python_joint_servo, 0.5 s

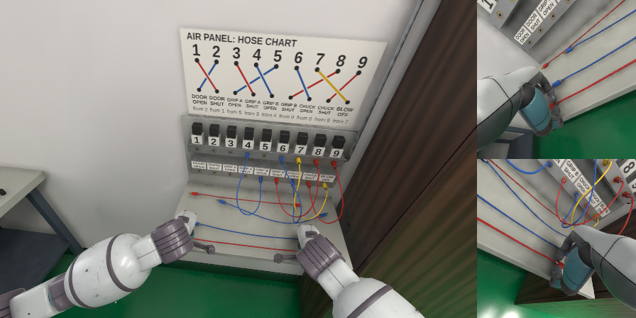R joints 67 43 -73 103 26 -62 47, 733 -144 0, 12 -14 -98, 96 29 7, 5, tips 24 39 133, 27 75 135, 8 54 92. L joints 27 31 -31 122 -7 -104 57, 573 237 0, -2 18 -98, -87 -49 -7, 5, tips 24 -39 132, 27 -75 135, 9 -54 92. Torso joints 537. Base. Camera 276 -102 708, 70 35 -63, 48 -88 4
right.servo_j([1.164, 0.757, -1.268, 1.798, 0.460, -1.091, 0.816])
right.gripper.move(0.005)
right.move_thumb(0.024, 0.039, 0.133)
right.move_index(0.027, 0.075, 0.135)
right.move_middle(0.008, 0.054, 0.092)
left.servo_j([0.473, 0.538, -0.548, 2.131, -0.125, -1.813, 0.993])
left.gripper.move(0.005)
left.move_thumb(0.024, -0.039, 0.132)
left.move_index(0.027, -0.075, 0.135)
left.move_middle(0.009, -0.054, 0.092)
torso.move(0.537)
base.move(0.000, 0.000, 0.000)

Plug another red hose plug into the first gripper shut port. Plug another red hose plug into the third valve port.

right.servo_j([1.163, 0.756, -1.268, 1.799, 0.457, -1.091, 0.817])
right.gripper.move(0.000)
right.move_thumb(0.024, 0.044, 0.133)
right.move_index(0.027, 0.070, 0.136)
right.move_middle(0.008, 0.054, 0.093)
left.servo_j([0.474, 0.537, -0.548, 2.129, -0.126, -1.811, 0.993])
left.gripper.move(0.000)
left.move_thumb(0.024, -0.044, 0.133)
left.move_index(0.027, -0.071, 0.135)
left.move_middle(0.009, -0.055, 0.093)
